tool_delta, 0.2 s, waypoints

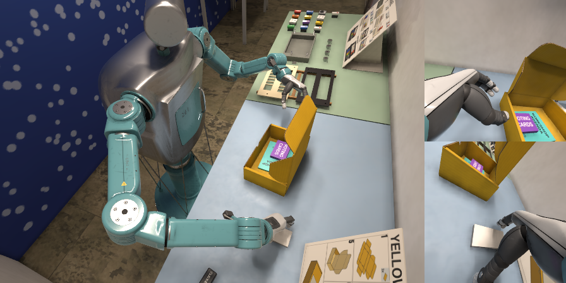R 95 779 276, -2 100 -2, 85 3 53, 96, tips 15 -20 118, 21 113 121, 4 114 121. L 249 675 739, -28 52 -80, -94 0 33, 50, tips 15 -14 124, 21 -79 126, 4 -79 125. Base. Camera 1590, -8 75 65, 99 11 0

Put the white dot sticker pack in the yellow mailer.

R501503499500500518500t500499500i500504497 L500500500500500500499t500500500i500501499m501500500
